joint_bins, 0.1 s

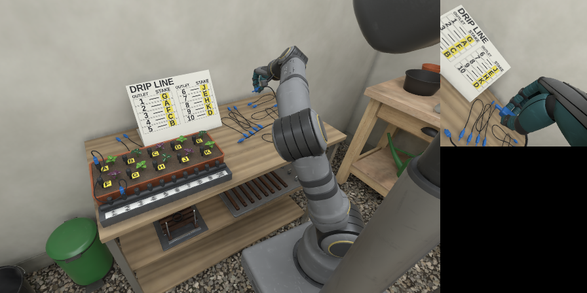R joints 125 -32 87 90 -111 -50 125, 579 -76 1170, 30 -8 -95, 95 5 29, 8, tips 13 30 104, 17 50 105, 3 50 105. Torso joints 535. Base. Camera -106 377 1544, 71 -31 -63, -40 -92 0

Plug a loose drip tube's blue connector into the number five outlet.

122 134 121 125 124 126 124 0 128 128 128 128 128 128 128 128 128 128 128 128 128
